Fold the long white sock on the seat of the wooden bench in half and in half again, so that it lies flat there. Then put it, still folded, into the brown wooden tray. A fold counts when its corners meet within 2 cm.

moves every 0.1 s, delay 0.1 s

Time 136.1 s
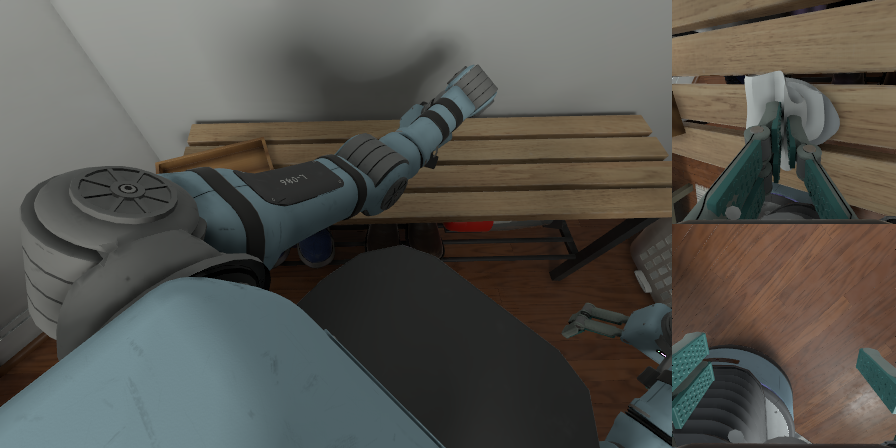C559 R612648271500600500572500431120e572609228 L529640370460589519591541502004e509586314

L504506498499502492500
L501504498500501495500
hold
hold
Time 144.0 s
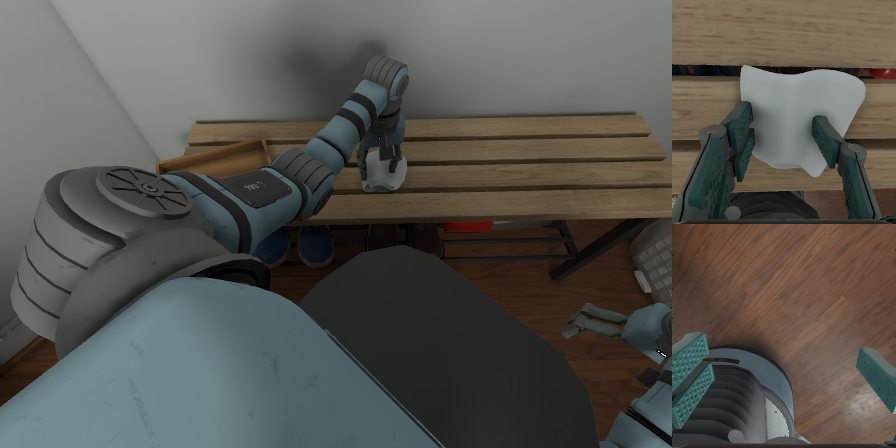C559 R612648271500600500572500431120e572609228 L524648371506600501600494505055e485599320

L498504499500500500500
hold
hold
hold
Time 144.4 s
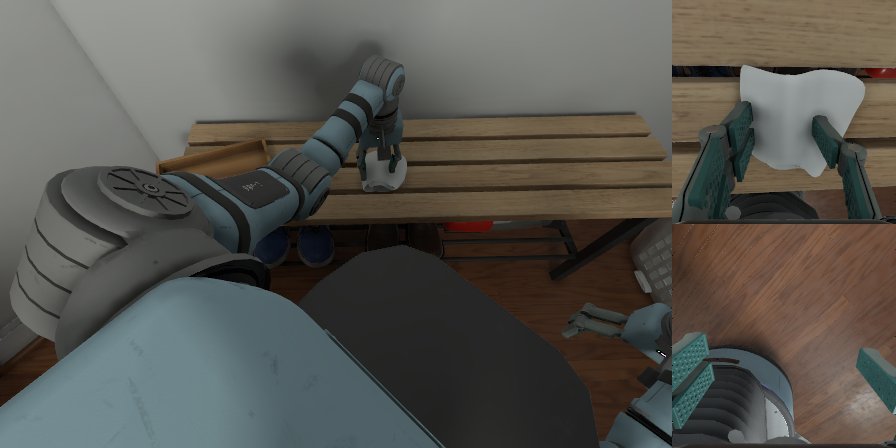C559 R612648271500600500573500431120e572609228 L523649371507600501600492505055e484599320

L498504499500499500500
hold
L499498499
L499491499500500501500
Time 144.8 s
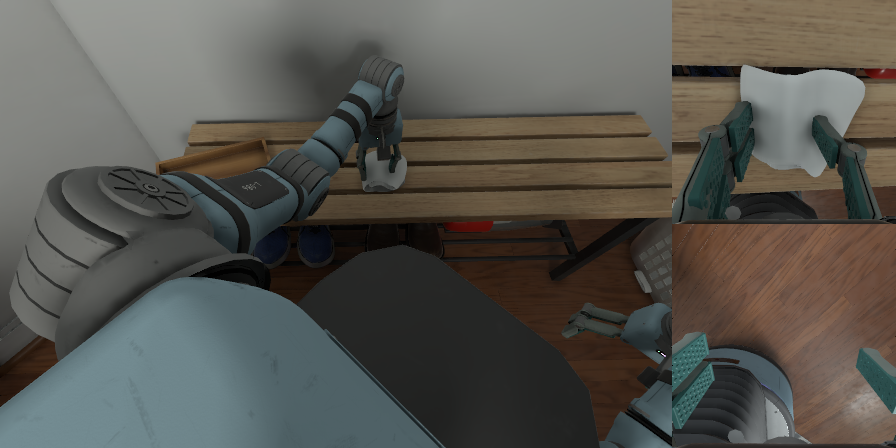C559 R612648271500600500573500431120e572609228 L523648371508600501600492506055e484599320

L498485498
L499482498500500501504
L500477500500500503500
L501472501499500506500
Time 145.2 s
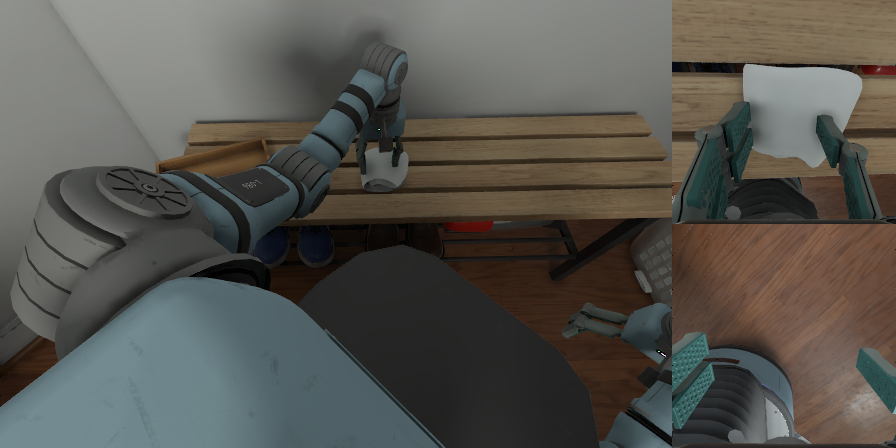C560 R612648271500600500572500431120e572609228 L523641371506600501600494505060e484598321

L501478500499499506500
L500489499
L499497499500500501500
hold
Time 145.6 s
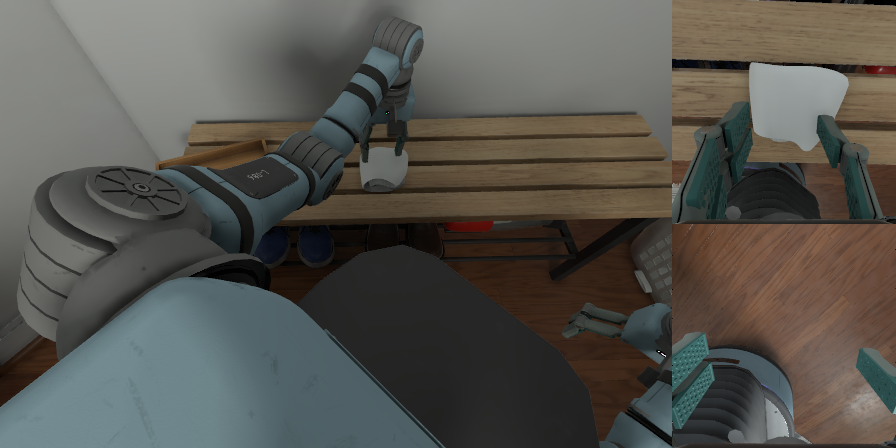C559 R612648271500600500572500431120e572609228 L524634371500600500600500506060e489593323

L499500498
hold
L497501498500500503494
L492503497500500509500
L488504496499500513489
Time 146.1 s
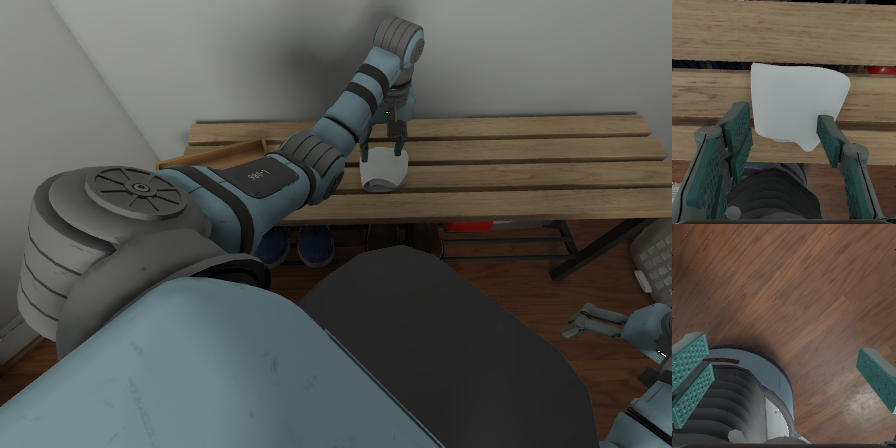C559 R612648271500600500572500431120e572609228 L523634371498600500600502506059e489593323

L487504496499501515500
L488506496500501514500
L491508496501500510500
L493511496501500507500
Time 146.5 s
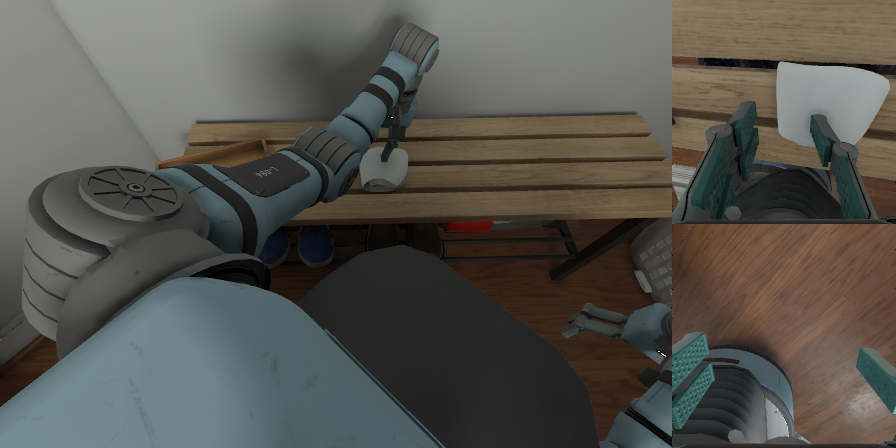C559 R612648271500600500572500431120e572609228 L518637371478598498597522505048e495590322

L496514496
L498515497501500501497
L498516497502500499500
L500514497503500499488
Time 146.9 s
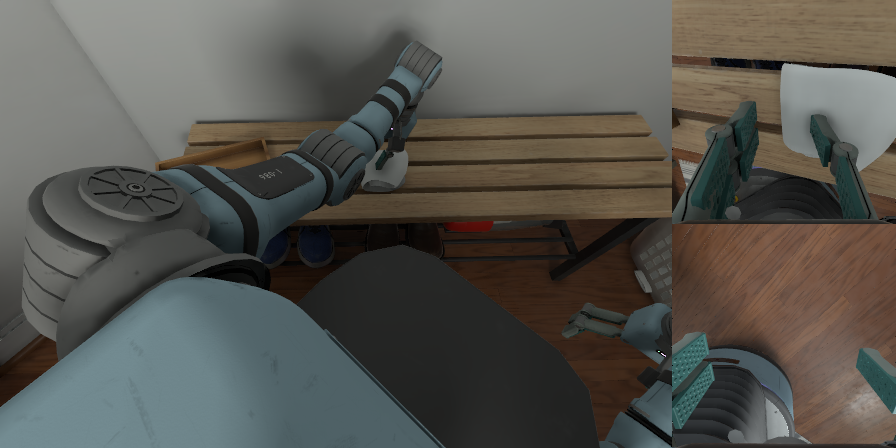C559 R612648271500600500573500431120e572609228 L517642370472596499596528505048e496591321

L502507498503500502500
L503503498503500505487
L504502497503500505500
L503503497503500502500
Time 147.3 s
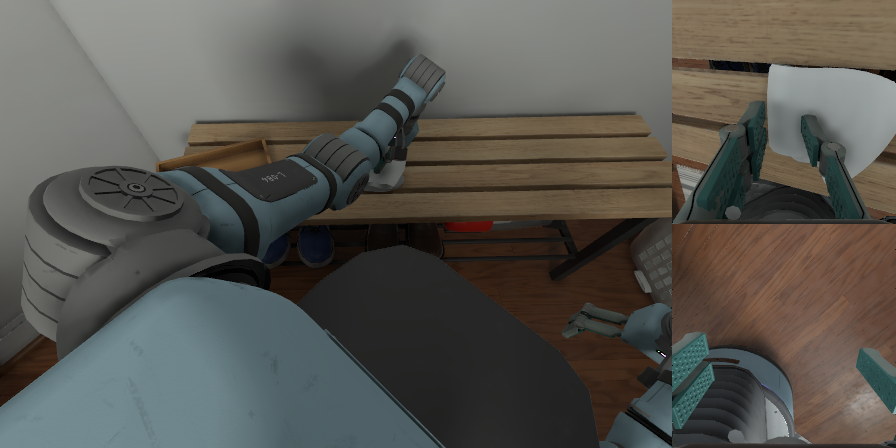C559 R612648271500600500572500431120e572609228 L519646370469595503595530506028e498591320

L500503497501500496500
L497504498498500490500
L496505499497501487500
L496505499498501487500
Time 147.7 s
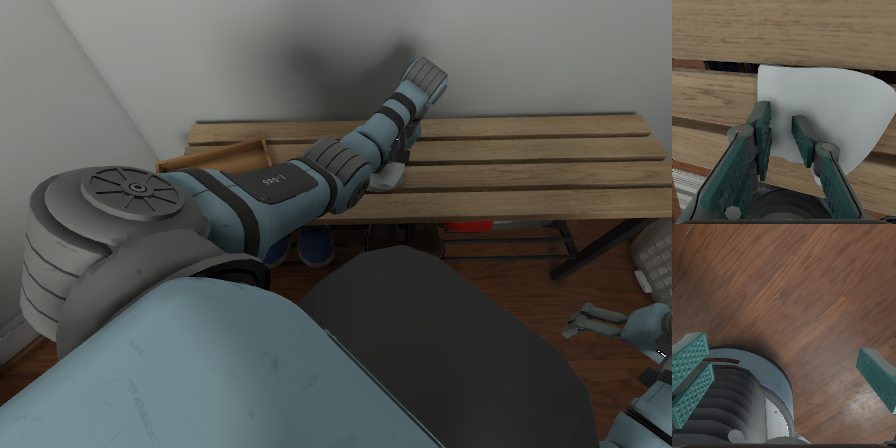C559 R612648271500600500573500431120e572609228 L520646370474597504596526506023e497593319

L496505499498500487500
L496505499498500486500
L496505499499500486500
L496505499499500485500
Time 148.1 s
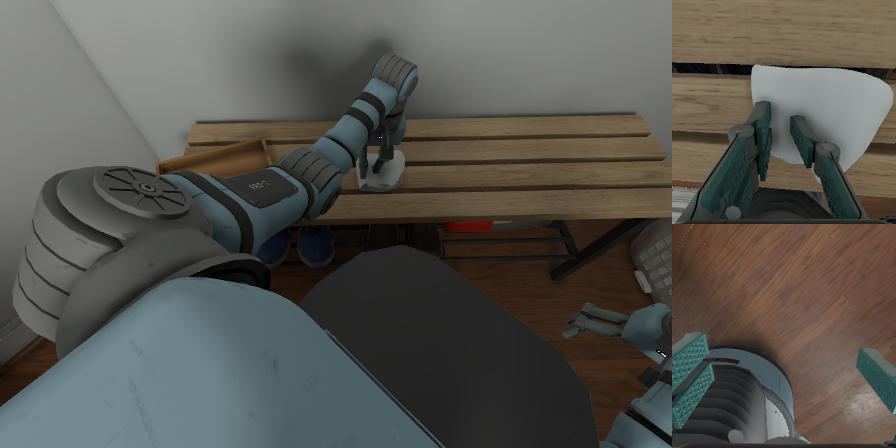C559 R612648271500600500572500431120e572609228 L519647371494600502600506505023e487598320

L496505499499500485500
L496505499499500487500
L497505498499500492500
L499505498500500496500
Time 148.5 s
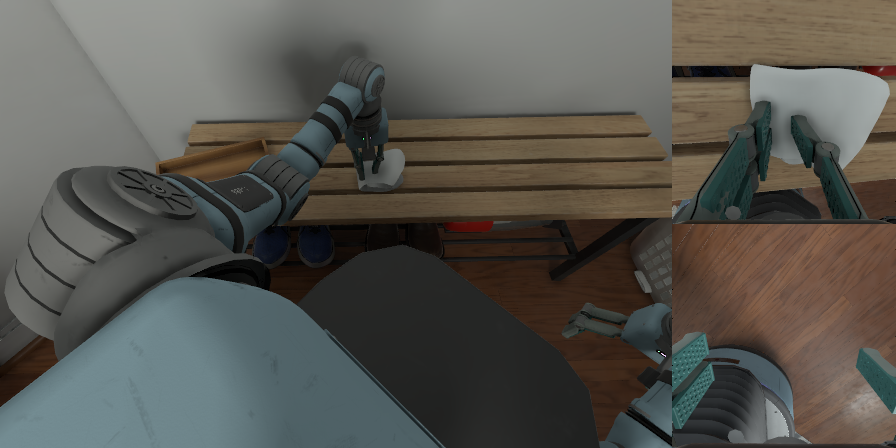C559 R612648271500600500572500431120e572609228 L518648371516599501599484504023e473602320

L499504499500500498500
hold
hold
hold
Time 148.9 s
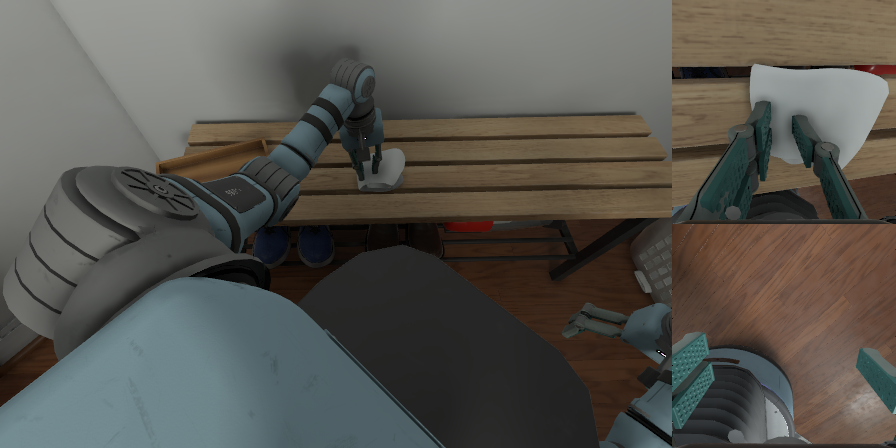C559 R612648271500600500572500431120e572609228 L518648371519598501598481504023e472603320

hold
hold
hold
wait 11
L500495498500499502500
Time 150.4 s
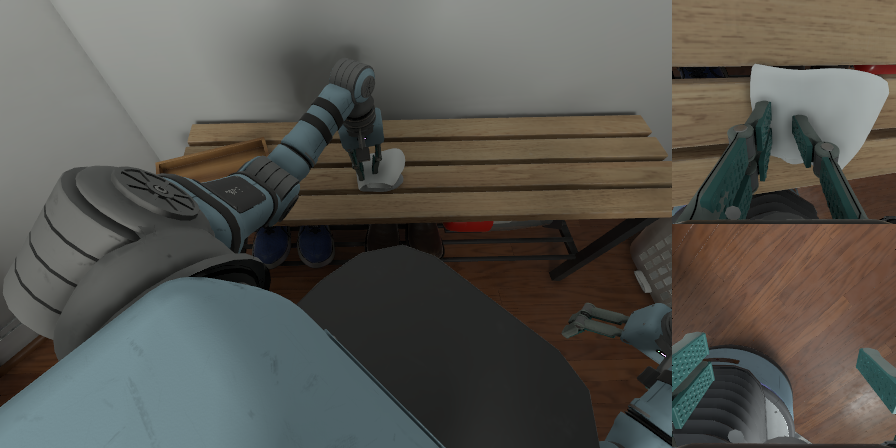C559 R612648271500600500572500431120e572609228 L518648371519598501598481504023e472603320

L500486498500499505503
L501481499499500506500
L502480499499500506515
L505481499500500506500
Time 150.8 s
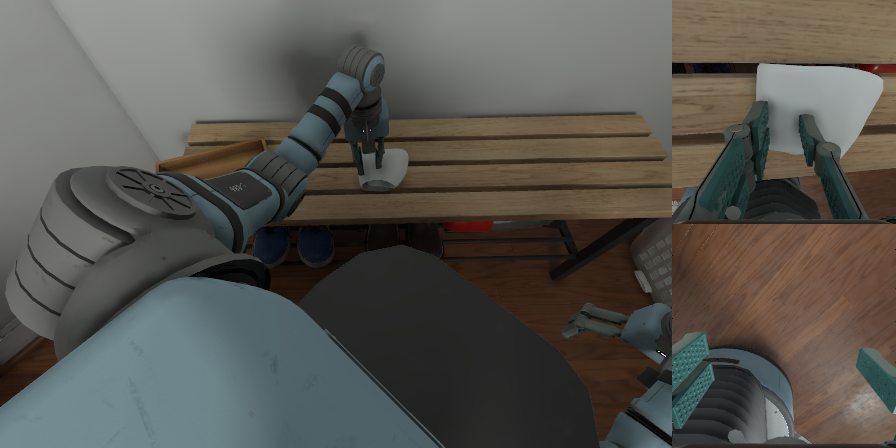C560 R612648271500600500572500431120e572609228 L518642370512599501599488505030e475601320

L509483500500500507524
L512486501499499507500
L513488500500499507500
L508492499
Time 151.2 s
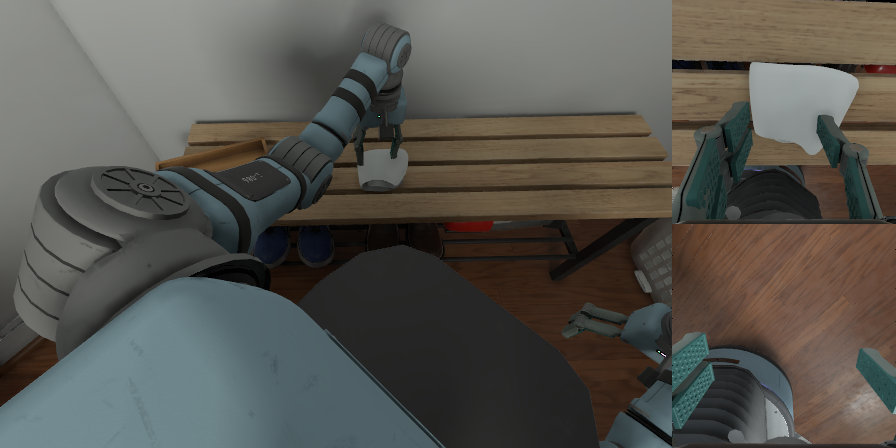C560 R612648271500600500573500431120e572609228 L522635371502600500600498506060e485595323

L502497498500500501500
L499499499500500500500
hold
hold
L492506498501500493504
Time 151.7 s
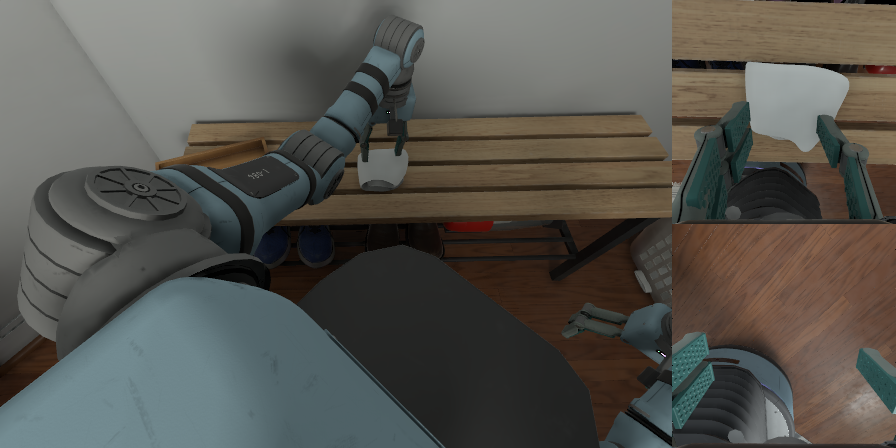C560 R612648271500600500573500431120e572609228 L524634371500600500600500506060e489593323

L485512497501499486507
L482514497501499484500
L484514497500500486500
L489515497500500490500
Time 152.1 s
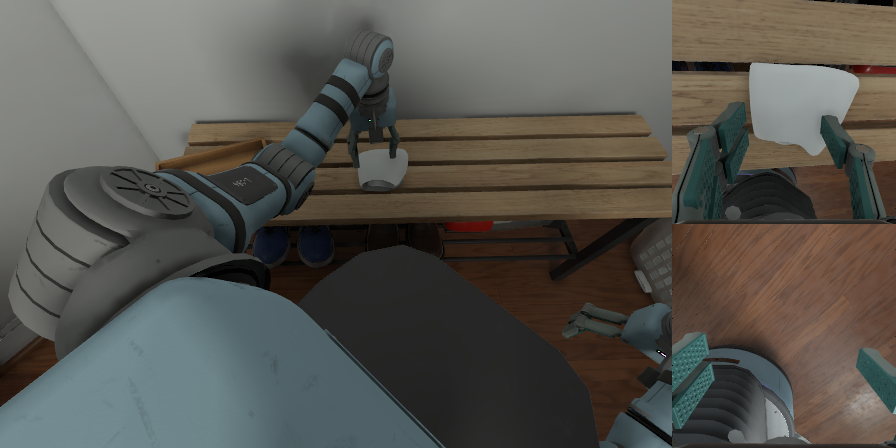C560 R612648271500600500572500431120e572609228 L519638371515599502599485506067e476599322

L494516498500499494500
L496517499
L498517499500500499500
L499518498
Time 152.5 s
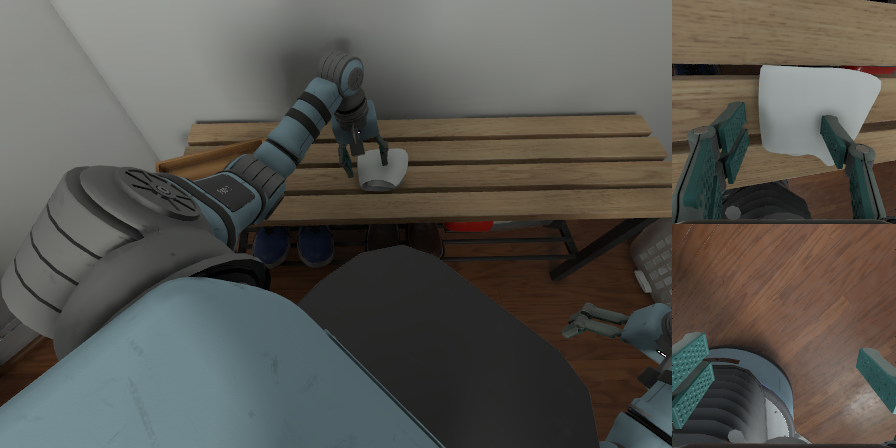C560 R612648271500600500572500431120e572609228 L516645371525597502597475507067e467603320

L500516498500500500488
L502508499
L504502499501500500477
L504501499
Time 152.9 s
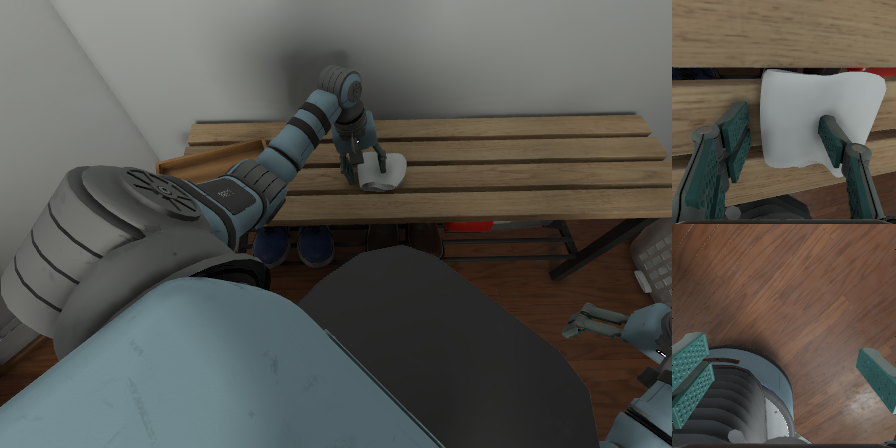C559 R612648271500600500573500431120e572609228 L517650371526596501596474506057e468604319

L503501499500499502490
L505501499500500501490
L505501499500500501490
L506501499500500501490
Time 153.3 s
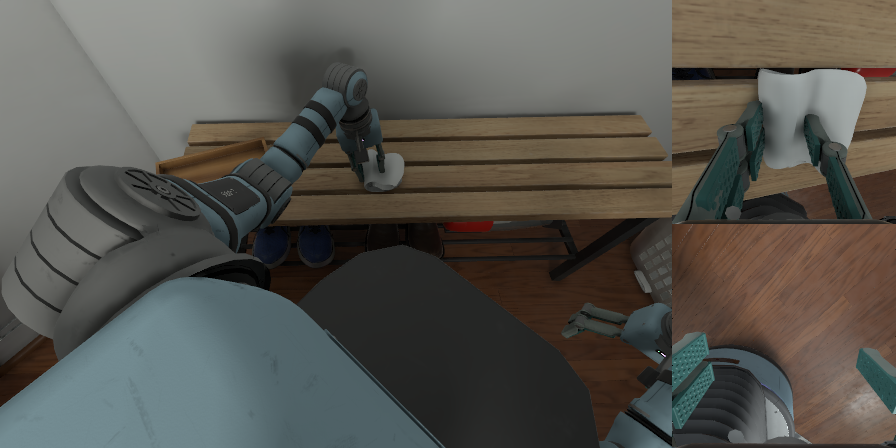C559 R612648271500600500573500431120e572609228 L519649371527596502596473506033e470603319

L506502499500500501490
hold
hold
L501504498
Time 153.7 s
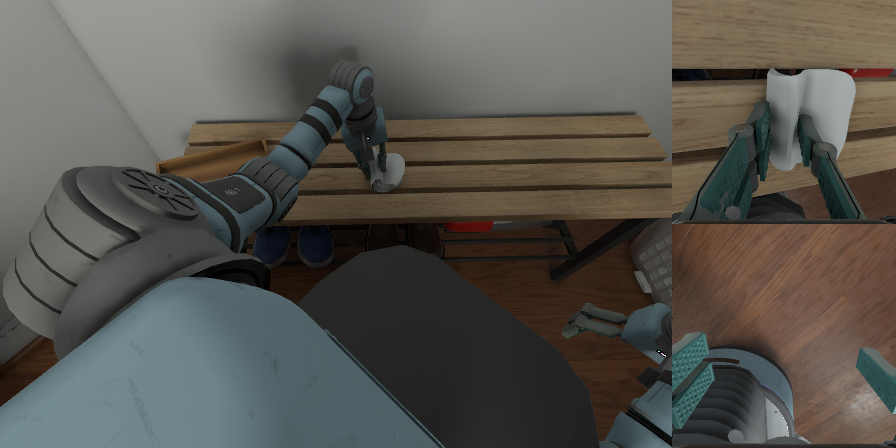C559 R612648271500600500572500431120e572609228 L521648371526597502596474506023e472603320

L501504498499499500495
hold
hold
L502503498500500500490
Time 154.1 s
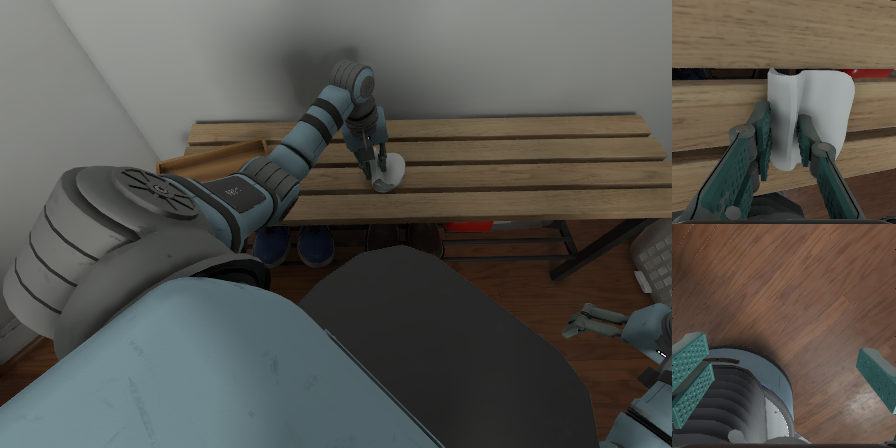C559 R613648271500600500572500431120e572609228 L521648371526597502596474507022e472603320

L504501498500500500490
L504501498499500501491
L503500498
L504491498
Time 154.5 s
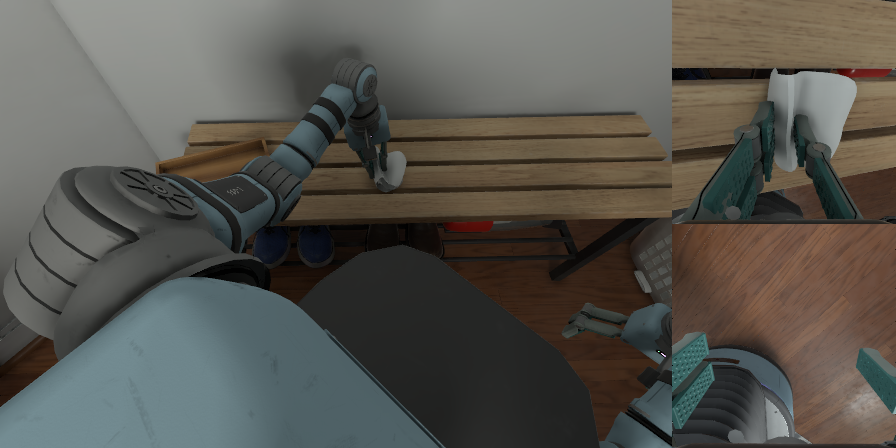C559 R612648271500600500572500431120e572609228 L523647371525597502597475506016e474602320

L506481498
L507474499
L507470499500500499504
L505467499
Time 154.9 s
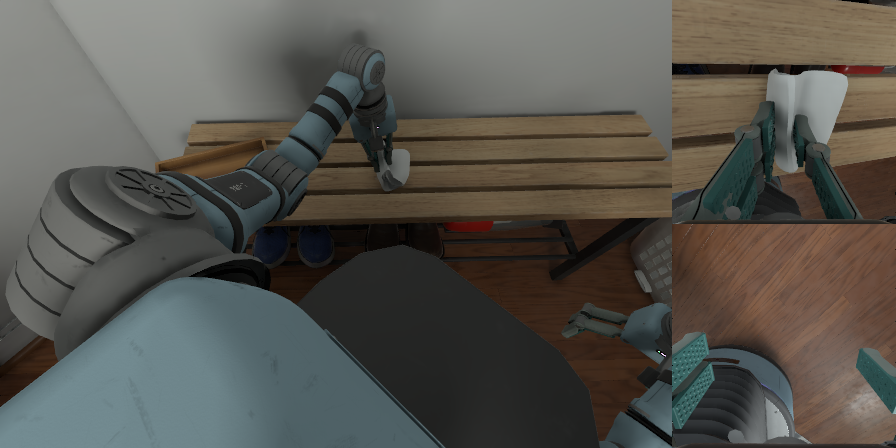C560 R612648271500600500573500431120e572609228 L525640371525597502597475506015e476600321

L503464499
L503463499
L502464499
L501478499
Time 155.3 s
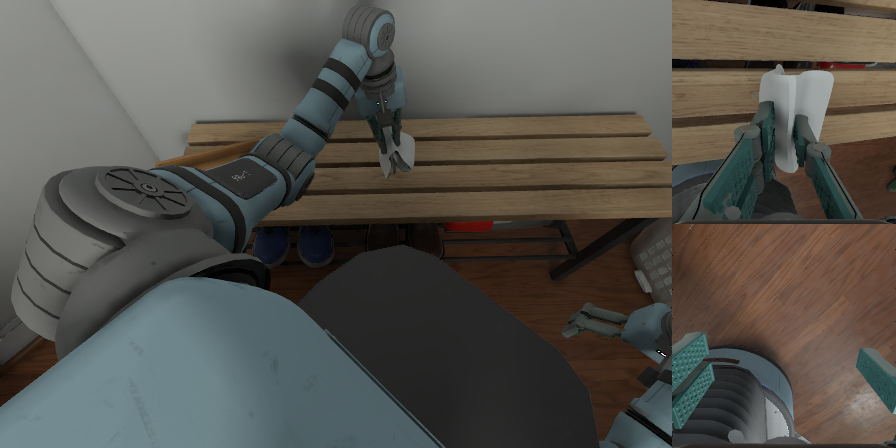C560 R612648271500600500573500431120e572609228 L527625371526597502596474506016e479595325

L500492499
hold
hold
hold
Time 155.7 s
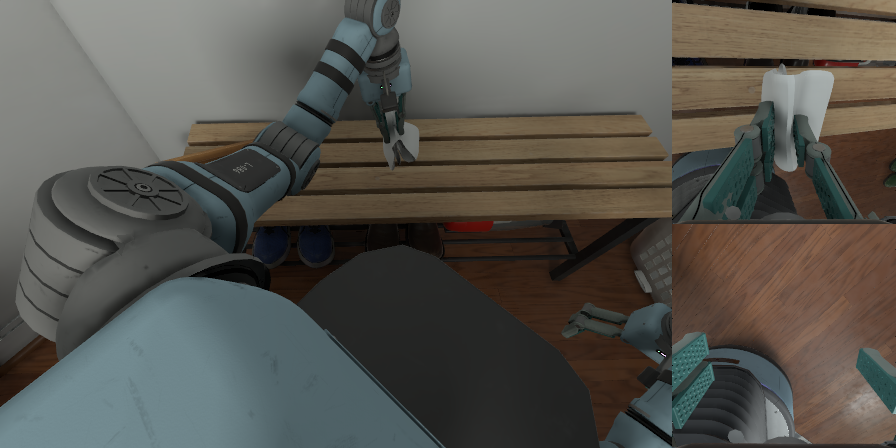C560 R612648271500600500573500431120e572609228 L527619371525597502596474506016e480592326

hold
hold
R499497499e503494503 L499497498e506494501
R499491499e503488503 L499491498e506488501
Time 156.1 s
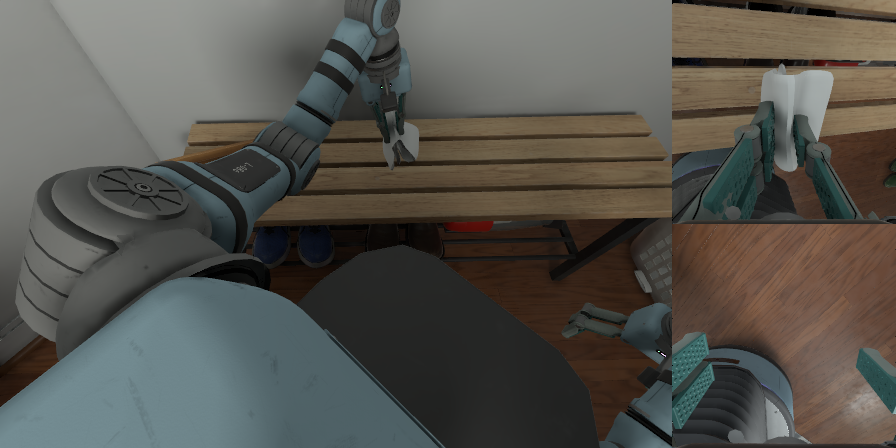C560 R612648271500600500573500431120e572609228 L527619371525597502596474506016e480592326

R500485499e503481503 L499484499e506481501
R500479499e504477504 L499478499e506476501
R499475499e504475504 L499474498e507474502
R499478498e504476503 L499477498e506476501
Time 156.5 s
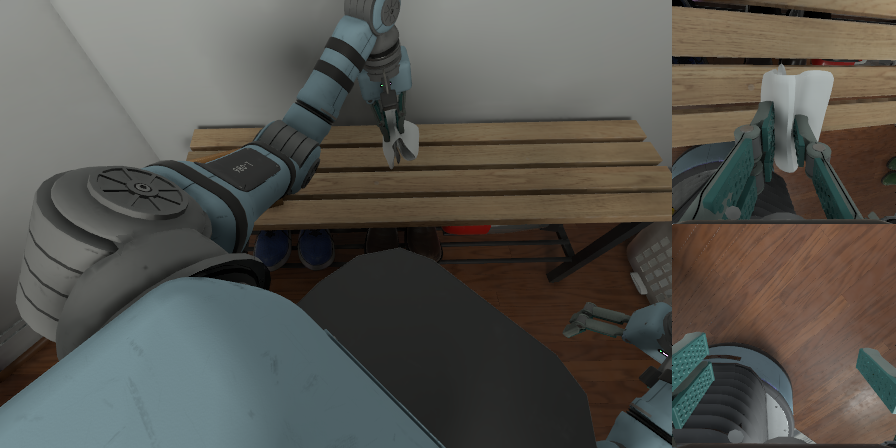C560 R612647271500600500572500431120e572608228 L527618371525597502596474506016e480592327

R499482498e503477503 L499481498e506477500
R499481499e503476503 L500480499e506476500
R499480499e504475504 L500480498e506476500
R500480499e504475503 L499480498e506476500
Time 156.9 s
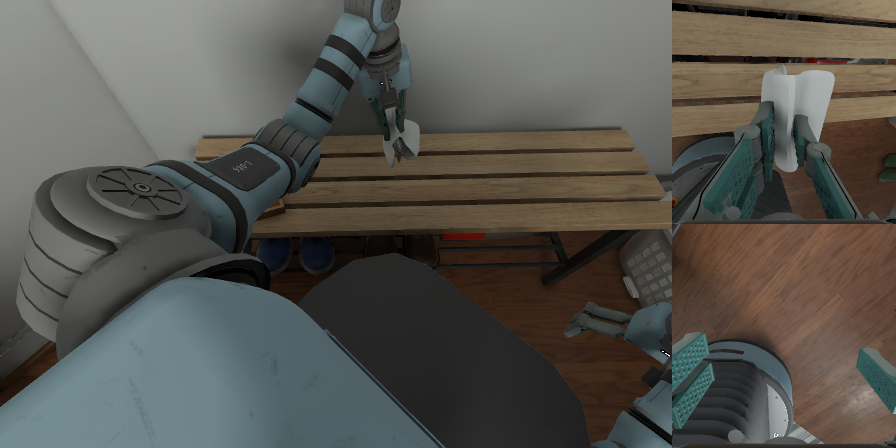C560 R612646270500600500573500431120e572608228 L527617371525597502596474506016e480592327

R500482499e504476503 L499481498e506477500
R499481499e503476503 L499481499e506477500
R499485498e502477503 L499485498e505478499
R499492498e503483502 L499492498e505485499
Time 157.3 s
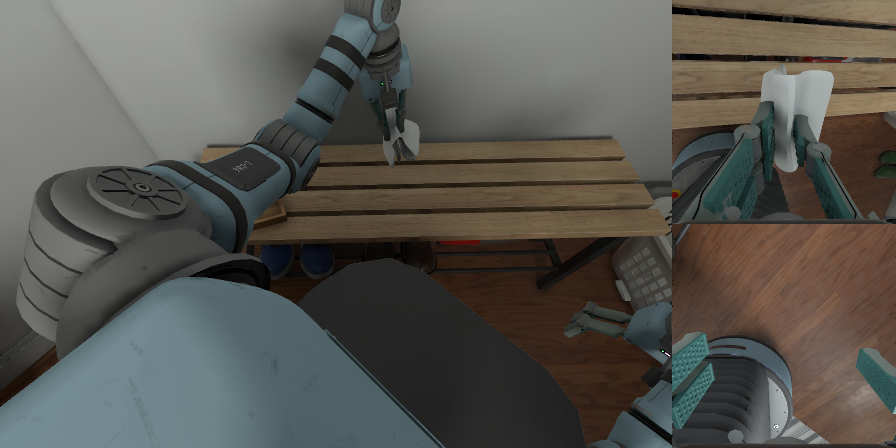C560 R612646270500600500572500431120e572608228 L527617371525597502596475506016e480592327

hold
hold
hold
hold
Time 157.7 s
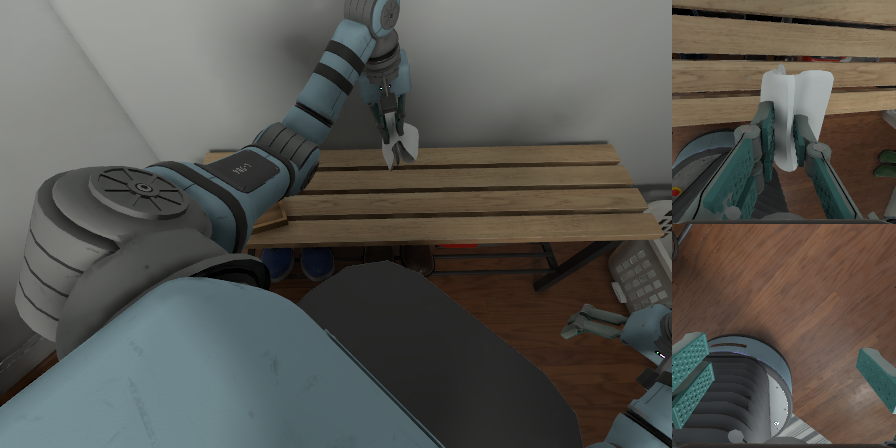C560 R612648270500600500572500431120e571609227 L527619371525597502596475506016e480593326

hold
hold
hold
L479506501500498500500
L459512503500496500500
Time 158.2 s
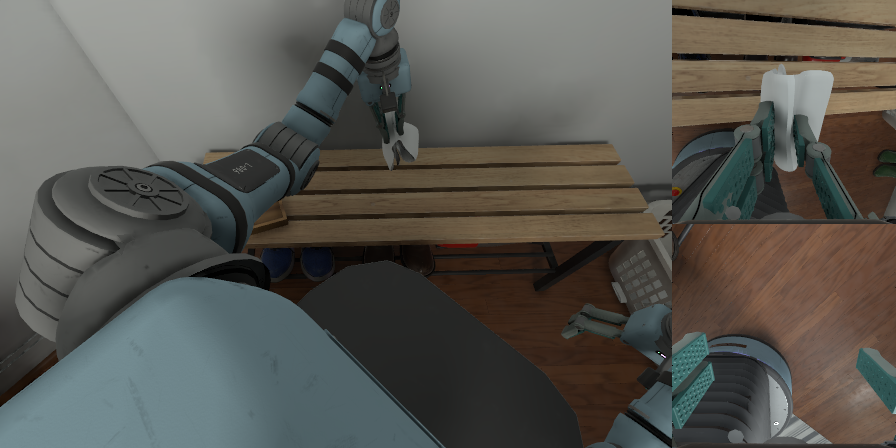C559 R612648270500600500572500431120e571609227 L526619371525597502596475507016e480593326

L450515503500495500500
L450516504499495500500
L450516504499495500500
L452515503500495501500
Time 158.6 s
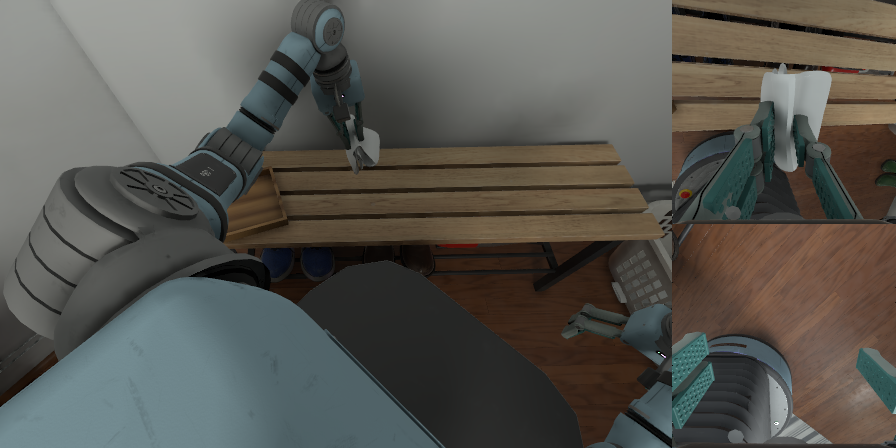C560 R612648270500600500572500431120e572609227 L506626373525597503596474513016e459595326

L451515503500495501500
L451515503500495501500
L450515503500494501500
L450515503500494500500
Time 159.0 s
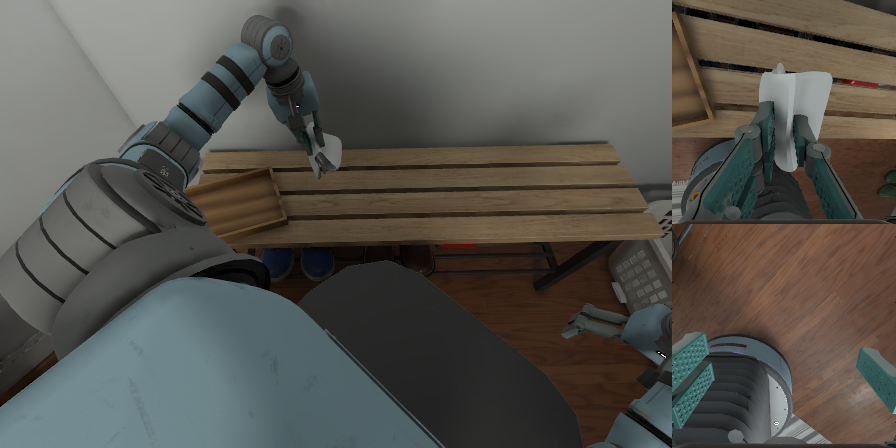C560 R612648270500600500572500431120e572609227 L485633375524597505595476520016e437590324

L452514501499495500500
L453514499499496501500
L457515495498496501500
L460516492498496501500
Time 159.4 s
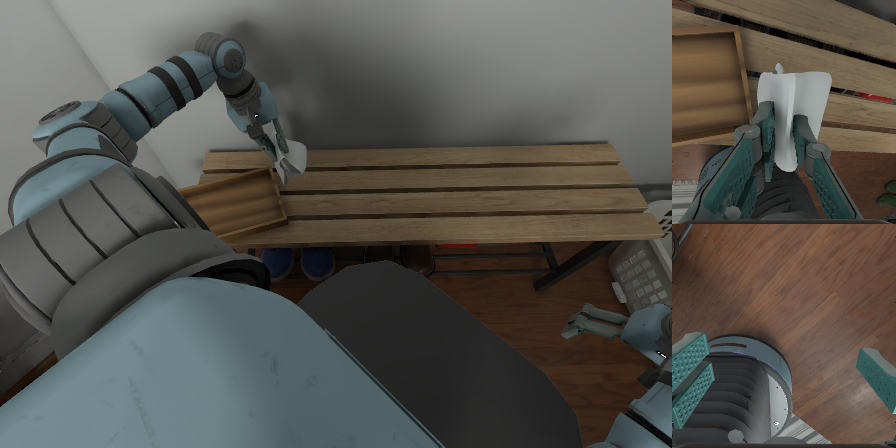C560 R612648270500600500572500431120e572609227 L465640377524597505593476526016e421579320

L464515489498497501500
L467515487497498501500
L468515486497498501500
L470514486497498501500
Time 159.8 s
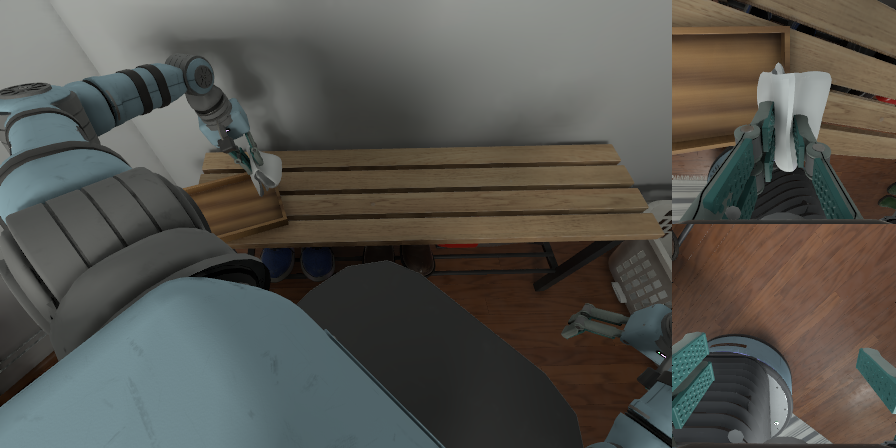C560 R612648270500600500573500431120e572609227 L450647373523597502592477530016e414571318

L480508489
L492501492499499501500
hold
hold
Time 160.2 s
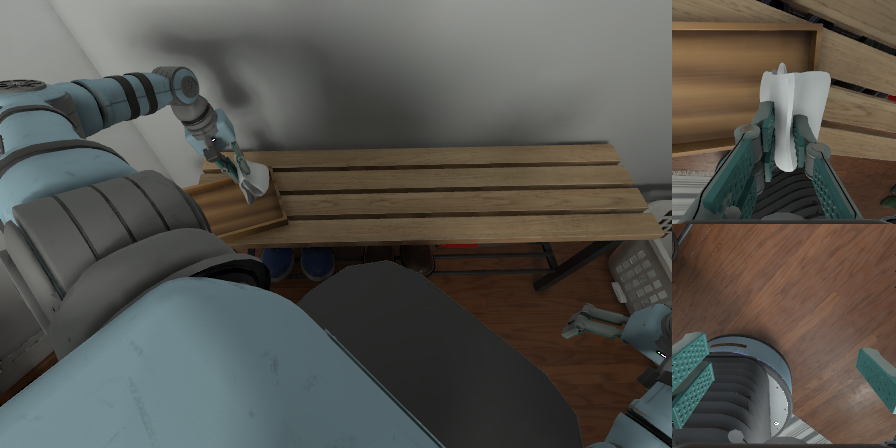C560 R612648270500600500572500431120e572609227 L444651371522597500592479532016e413569317

L499498496
hold
hold
L499498495500499501500
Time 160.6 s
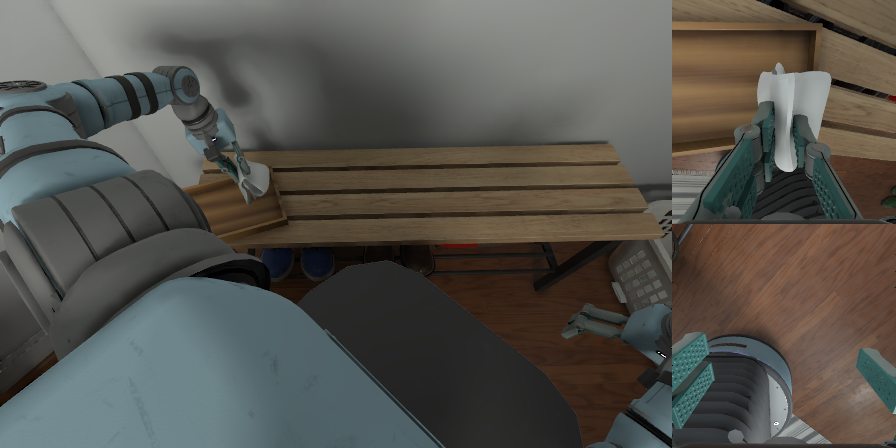C560 R612648270500600500573500431120e572609227 L444651371522597500592479532016e413569317

hold
L498498496
hold
hold
